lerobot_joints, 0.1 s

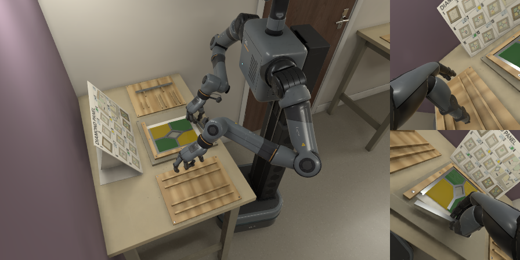R joints 14 49 -72 134 -1 -77 70, 342 -59 43, -12 -3 -99, 96 24 -12, 6, tips 17 37 122, 25 58 125, 6 62 123, -14 43 56. L joints -13 49 -23 137 7 -76 57, 436 260 113, 0 0 -100, -98 -20 0, 96, tips 17 10 122, 29 -103 125, 6 -103 124, -13 -40 67. Torso joints 799. Base. Camera 539 942 1061, -12 -67 -73, -98 18 0
{"right_j1.pos": 13.6, "right_j2.pos": 49.2, "right_j3.pos": -71.7, "right_j4.pos": 134.0, "right_j5.pos": -1.4, "right_j6.pos": -77.4, "right_j7.pos": 70.1, "right_grip.pos": 7, "right_thumb_x.pos": 17.0, "right_thumb_y.pos": 37.0, "right_thumb_z.pos": 122.4, "right_index_x.pos": 24.5, "right_index_y.pos": 58.4, "right_index_z.pos": 124.8, "right_middle_x.pos": 5.6, "right_middle_y.pos": 61.6, "right_middle_z.pos": 123.2, "right_ring_x.pos": -13.6, "right_ring_y.pos": 43.1, "right_ring_z.pos": 56.3, "left_j1.pos": -13.1, "left_j2.pos": 49.1, "left_j3.pos": -22.7, "left_j4.pos": 136.7, "left_j5.pos": 7.1, "left_j6.pos": -75.8, "left_j7.pos": 56.5, "left_grip.pos": 100, "left_thumb_x.pos": 17.3, "left_thumb_y.pos": 10.3, "left_thumb_z.pos": 122.5, "left_index_x.pos": 28.8, "left_index_y.pos": -103.1, "left_index_z.pos": 124.5, "left_middle_x.pos": 5.6, "left_middle_y.pos": -103.3, "left_middle_z.pos": 124.5, "left_ring_x.pos": -13.1, "left_ring_y.pos": -40.5, "left_ring_z.pos": 66.7, "t1.pos": 798.6, "forward.pos": 0.0, "left.pos": 0.0, "turn_left.pos": 0.0}

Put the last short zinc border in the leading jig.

{"right_j1.pos": 13.3, "right_j2.pos": 48.4, "right_j3.pos": -72.2, "right_j4.pos": 133.5, "right_j5.pos": -2.4, "right_j6.pos": -77.9, "right_j7.pos": 70.7, "right_grip.pos": 0, "right_thumb_x.pos": 19.7, "right_thumb_y.pos": 53.5, "right_thumb_z.pos": 116.4, "right_index_x.pos": 23.5, "right_index_y.pos": 45.7, "right_index_z.pos": 119.8, "right_middle_x.pos": 5.6, "right_middle_y.pos": 55.8, "right_middle_z.pos": 120.8, "right_ring_x.pos": -13.5, "right_ring_y.pos": 43.2, "right_ring_z.pos": 56.3, "left_j1.pos": -13.1, "left_j2.pos": 49.1, "left_j3.pos": -22.7, "left_j4.pos": 136.6, "left_j5.pos": 7.1, "left_j6.pos": -75.8, "left_j7.pos": 56.5, "left_grip.pos": 100, "left_thumb_x.pos": 17.3, "left_thumb_y.pos": 10.0, "left_thumb_z.pos": 122.5, "left_index_x.pos": 28.4, "left_index_y.pos": -102.4, "left_index_z.pos": 124.6, "left_middle_x.pos": 5.6, "left_middle_y.pos": -103.1, "left_middle_z.pos": 124.5, "left_ring_x.pos": -13.1, "left_ring_y.pos": -40.5, "left_ring_z.pos": 66.8, "t1.pos": 798.6, "forward.pos": -0.1, "left.pos": 0.0, "turn_left.pos": 0.0}
